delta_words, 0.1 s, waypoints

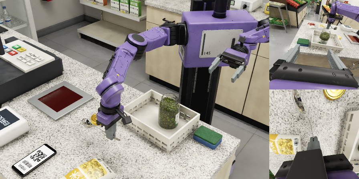R -93 752 805, -4 100 3, 60 0 80, 2. L 357 633 1041, -64 39 -66, -72 0 69, 94. Camera 815, 0 56 83, 100 1 0

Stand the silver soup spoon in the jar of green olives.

R right 16 up 16 tipnear 2 tipright 3 open 1 L right 0 cw 1
